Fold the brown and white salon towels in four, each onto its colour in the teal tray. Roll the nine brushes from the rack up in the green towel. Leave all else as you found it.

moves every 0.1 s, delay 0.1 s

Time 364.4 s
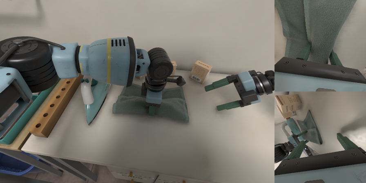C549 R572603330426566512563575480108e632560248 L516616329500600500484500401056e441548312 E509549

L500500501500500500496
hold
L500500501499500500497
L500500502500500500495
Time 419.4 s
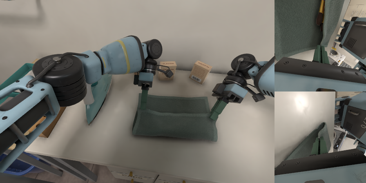C549 R567610312446559440489424436003e611552274 L506608322488570429489428431002e458557309 E509549

R500506500498500500500 L501507500
R500505500498500501500 L500506501
R500503500498500501500
L500501500
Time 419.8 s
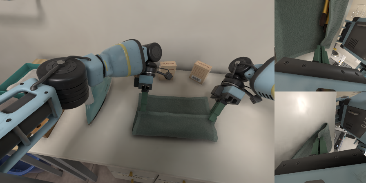C549 R567612312446557438490422438003e610554275 L506611322488570429489428431002e459558308 E509549

hold
hold
hold
hold
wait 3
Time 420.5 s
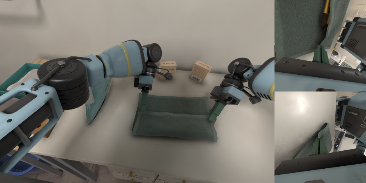C549 R567612312446556438490422438003e609555275 L506612322488570429489428431002e459559308 E509549

hold
hold
hold
hold
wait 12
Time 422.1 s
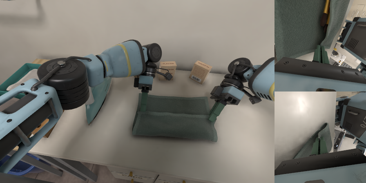C549 R567612312446556438490422438003e609555275 L506612322488570429489428431002e459559308 E509549

hold
hold
hold
hold
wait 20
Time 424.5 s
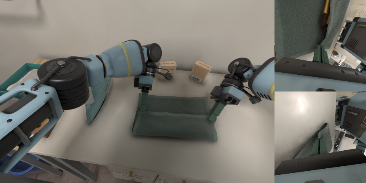C549 R567612312446556438490422438003e609555275 L506612322488570429489428431002e459559308 E509549

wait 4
R500500500500500500515 L500500500500500500506
R500501499500500500511 L500501500500500500512
hold
R500500500
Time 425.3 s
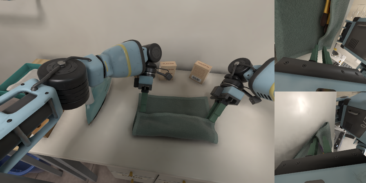C549 R567613312446556438490422438018e609555275 L506612323488570429489428431014e459559308 E509549

R501498503503499499500 L501498502501500500500
R503496506505499498500 L501496505503500499505
R505493509506499497515 L502493508505500499500e500489502
R506492511506498497508 L502491511505500500500e504488501
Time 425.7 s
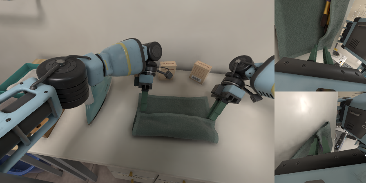C549 R568611313447560440489425435014e610553275 L507611324489572431488431429019e459558308 E509549

R505491513507498498500 L503491512504500500500
R504492514507498497497 L503493511505500499506
R503493515509498495500 L504494511508500498500
R500497514511497493507e498484502 L504497510511500498504
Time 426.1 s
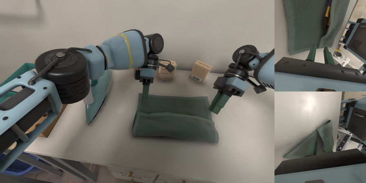C549 R570607319452569445488433427025e609549276 L508607329490577437488437424025e461553308 E509549

R498497514513497493500 L506499511513500498500
R496497516513496492504 L507499511513500498503
R495497516513497492500 L508498510513500498500
R494499515513497492503 L508498509513500498504
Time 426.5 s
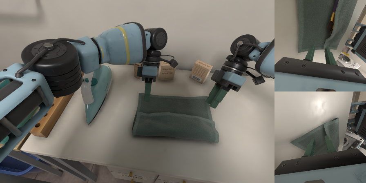C549 R569606326464583457485449415033e608542277 L511605333492588453486452413032e457549310 E509549

R494499513513497493500 L507499508513500498500e491487502
R494500511513496493500 L507500507513500498500e490487501
R495501508512497492500 L506501505512500498500
R495503506510499492500 L506503504511500498500
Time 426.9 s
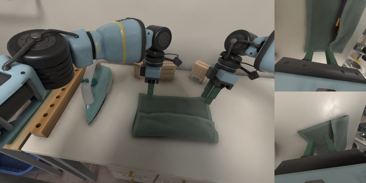C549 R567606331475593473485468406036e608538277 L514606337495596471485470406036e453544311 E509549

R495504506510499492500 L505504504510500498500
R495505506510499492503 L505505503509500498506
R495506505510499492500 L505506503510500499500
R496507505510499492503 L505507503510500499500
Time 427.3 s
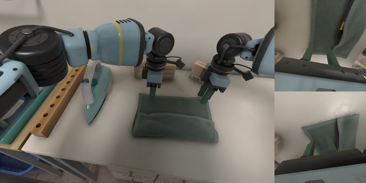C549 R565608334488598487483485403039e608534276 L516608338498599485484485402042e450542311 E509549

R496508504509499492500 L505508503510500498500
R495508503509499492500 L504509502509500498500
R497505502 L503505501505500499500
R499502501502500499500 L501501500502500500503
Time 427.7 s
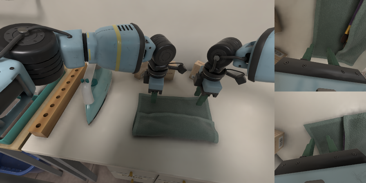C549 R563612335500600500484499401040e606531277 L518611339500600499484499401042e448542312 E509549

hold
L500500500500500500494
hold
hold
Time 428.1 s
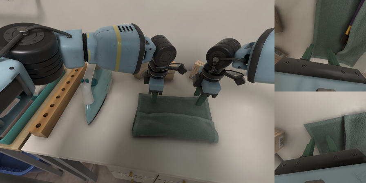C549 R563612335500600500484500401040e606531277 L518611339500600500484500401039e448542312 E509549

hold
R501503500 L500504500e501498500
R501506500 L500506501
R500507501500500499500 L501507501
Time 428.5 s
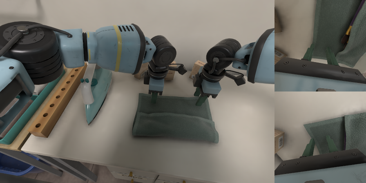C549 R563612335499600500484500401040e606531276 L518612339500600500484500401039e448541311 E509549

R500506502500500499503 L501506501500500500503
R500507501 L500508500
R500507500500500500495 L499507501
R500507500 L500507501500500500495
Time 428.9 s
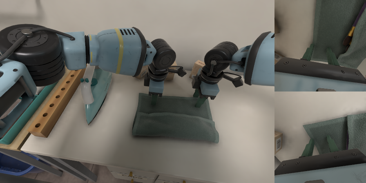C549 R563615336500600500484500401043e605533277 L518615339500600500484500401042e449542311 E509549

R500506501 L500507501
R500504501
hold
hold
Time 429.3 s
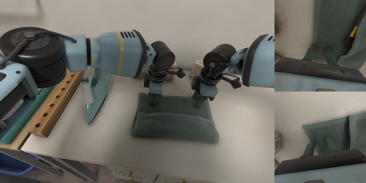C549 R563616336500600500484500401038e605534278 L518616340500600500484500401038e449543312 E509549

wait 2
R500503499500500500496e499497500 L500503499500500500496
R500503498500500500490 L500503498500500500490
R499503497 L499503498
R500503497500500500497 L499503498500500500497
R500503497 L499503497
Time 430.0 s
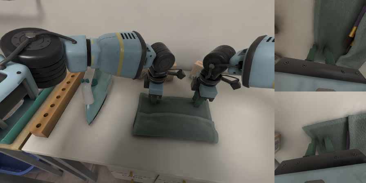C549 R563617336500600501484501401028e605533278 L518617339500600500484500401028e449544312 E509549

R500503497499500500496 L499503497499500500496
R500503496 L499503497
R500503497499500500496 L499503497500500500496
R500503497 L500503497
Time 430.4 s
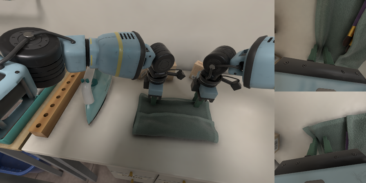C549 R563617335500600501484501401021e606533278 L518617338500600500484500401021e448544312 E509549

R500503497500500500495 L500503497499500501496
R500503497 L500503497
R500503497499500500497 L499503497500500500497
R500503497499500500500 L499503496
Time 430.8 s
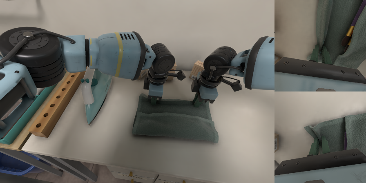C549 R562617334500600501484501401012e606533277 L518617338500600500484500401013e448544312 E509549

R500503497500500500497 L499503497500500500497
R500503496 L500503497
R500503496 L499503497
R500503497499500500500 L499502497
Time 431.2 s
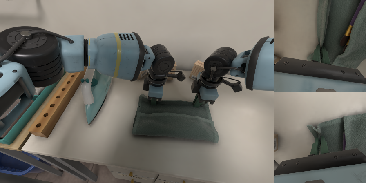C549 R562617333500600501484501401007e607533277 L518617336500600501484501401005e447543312 E509549

R501504497 L499503497
hold
hold
hold
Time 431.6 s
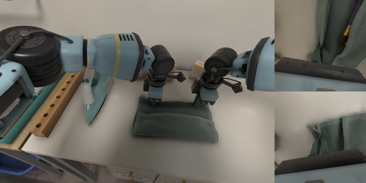C549 R562617332500600501484501401007e607532276 L518617335500600501484501401005e447543312 E509549

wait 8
R501499498 L499497499
R500494497 L499492498
R500490496 L500489497
R500489496500500500490 L500487496
R499488496 L499487496
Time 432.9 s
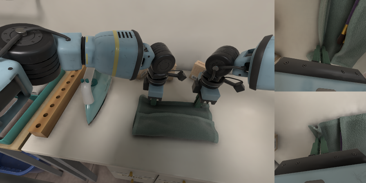C549 R562614331500600500484500401006e608531275 L518614334500600500484500401005e446542312 E509549

R499488496 L499488495
R499488495 L499488495
R500488494 L499487494501500500500
R499487492501500500500 L499488492502500500500e495487499
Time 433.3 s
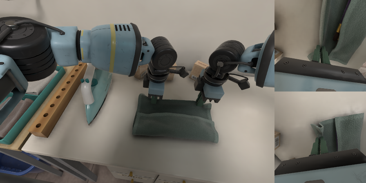C549 R562609329500600501484501401004e609528274 L517609332500600500484500401005e444539312 E509549

R498488491 L499488491503500500500
R499489491501500500500 L499489491503500500500
R499490490501500500500 L498490491502500499500
R498492490502500499500e504490493 L498492490502500499500
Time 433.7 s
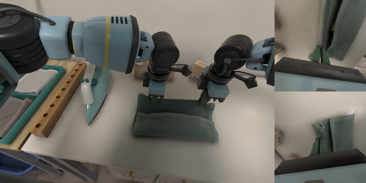C549 R561604325500600502484502401004e611525271 L517603329500600504484504401005e442533311 E509549

R498493490e503490494 L498493490503500500500
R499493489501500500500 L498493489503500500500
R499493489502500500500 L499493489503500500500
R499495488 L499495488502500500500
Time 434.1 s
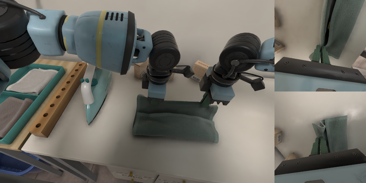C549 R560600321501600505484505401004e613521268 L516600324501600508484509402005e440530311 E509549

R498495488502500500500 L498495488503500499500
R498497488 L498497489503500499500
R498498489502500500500 L498498489503500500500
R498500489502500499500 L498500489503500500500
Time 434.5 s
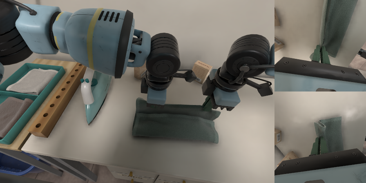C549 R560598315501600507484507402004e616520265 L515598319502599513484513402005e438527311 E509549

R498501489 L498500489503500499500
R498501489502500500500 L498501489503500499500e499492498
R498501489502500500500e503496495 L498501489504500500500e501492498
R499502489502500499500 L499502488504500500500e502496499
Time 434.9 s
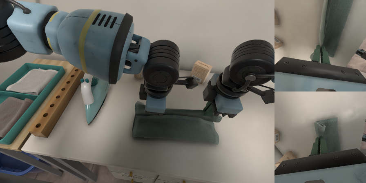C549 R559598311501599510484510402004e618519263 L514598314503598517484518403005e438525310 E509549

R498502490502500499500 L499502489503500499500
R498503489502500500500 L498503490503500499500
R498502490502500500500 L498502490503500500500
R499503490502500500500 L499502490503500500500
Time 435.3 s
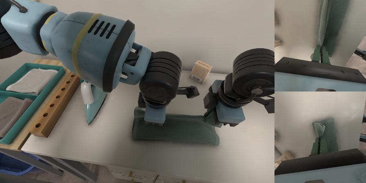C549 R558599306502599513484513402004e618518261 L514599310504597523484523404005e438524310 E509549

R499503491 L499503491503500500500
R499504491502500500500 L498504491503500500500
R499504492 L498504491503500500500
R499504492502500499500 L499504492503500499500
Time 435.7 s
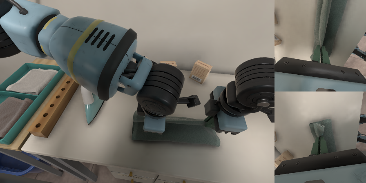C549 R557600302502599516484516403004e620518260 L513600306504596527485527405005e440523309 E509549

R499505492 L499505493503500499500
R499506493501500500500 L499506493503500500500
R499506493502500500500 L499506493503500500500
R499506494 L499506493503500500500
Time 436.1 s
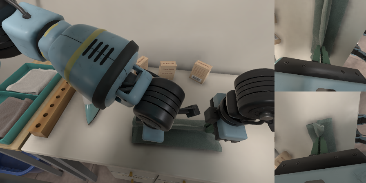C549 R557603299503598517484518403004e620519260 L512602302505595531485532406005e441523309 E509549

R499505494502500500500e499499500 L499506493502500499500
R499503496 Le503498499
L500501499501500500500
L500500500
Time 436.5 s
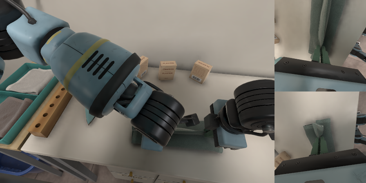C549 R556605296503598520484520403004e620519260 L512604300506594534485535407005e443523309 E509549

hold
hold
hold
hold
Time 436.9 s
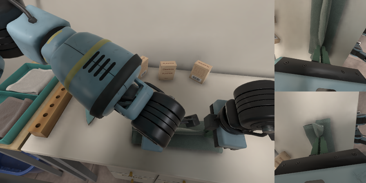C549 R556605296503598520484520403004e620519260 L512604300506594535485535408005e444523309 E509549

R499500500500499503518
R498499499499499505540
R498499499499499506500
R497500500499498507519
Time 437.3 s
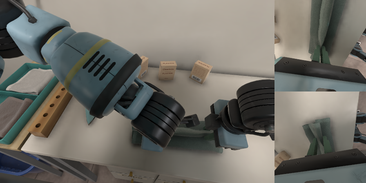C549 R556605296499598519484519403027e622520258 L512604300506594535485535408005e444523309 E509549

R493500500499498510500
R489500501499499513500
R485501502498499515500
R483502502498498515504
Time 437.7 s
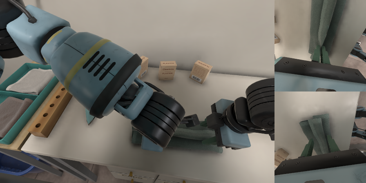C549 R553604296484597518484515403046e626524254 L512604300506594535485535408005e444523309 E509549

R482501502498498515500
R481500502498498514500
R483501502499499514500e502510499
R484501502499499514500
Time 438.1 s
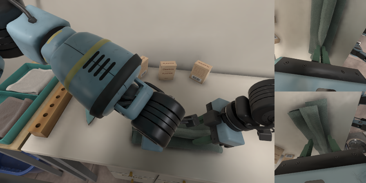C549 R545605297463592514484509402050e629530253 L512604300506594535485535408005e444523309 E509549

R485501502499499513500
R484502502498500513500
R484502502498500513500
R486501502499500512500
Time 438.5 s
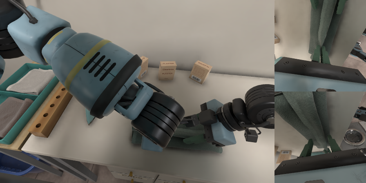C549 R538606298446583512483503401050e630535253 L512605300505594535485535408005e444523309 E509549

R491501501
R497500500500500502500
hold
hold
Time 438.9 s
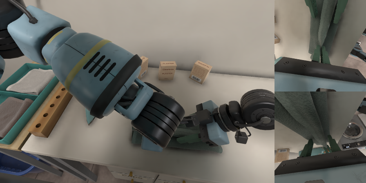C549 R534606299437577511483501401050e630539253 L512605300505594535485535408005e444523309 E509549

R500503500500500500503
R500505499500500500490
hold
R499501499
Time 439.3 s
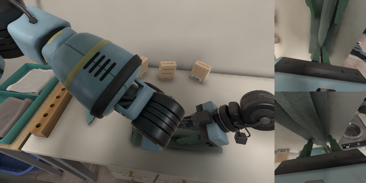C549 R534607298437577511483501401046e630540253 L512605300506594535485535408005e444523309 E509549

hold
R500500500
hold
R500500500500500500492
hold
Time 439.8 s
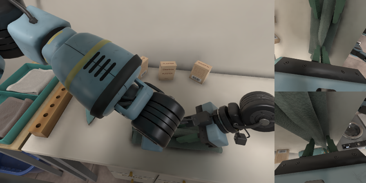C549 R534608298437577511483501401040e630540253 L512605300506594535485535408005e444523309 E509549

hold
hold
R500500500500500500490
R500500500500500500490
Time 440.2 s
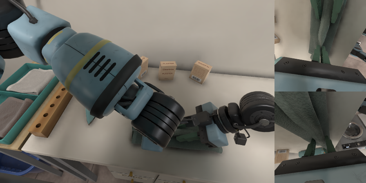C549 R534608298437577511483501401032e630540253 L512605300506594535485535408005e444523309 E509549

hold
hold
R500500499500500500493
hold
hold
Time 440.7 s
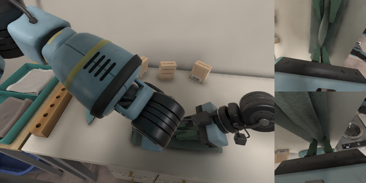C549 R534608298437577511483501401021e630540253 L512605300506594535485535408005e444523309 E509549

hold
R500500500500500500494
hold
hold
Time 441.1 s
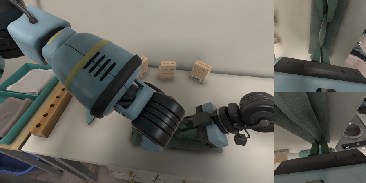C549 R534608298437577511483501401008e630540253 L512605300506594535485535408005e444523309 E509549

R500500499
R500500499500499500495
hold
hold
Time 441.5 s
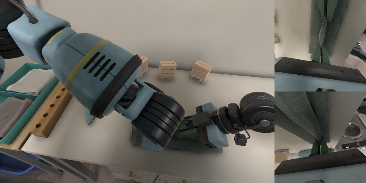C549 R534608298437577511484501401005e630540253 L512605300506594535485535408005e444523309 E509549

hold
hold
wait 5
L500500500500500500508
L500499500
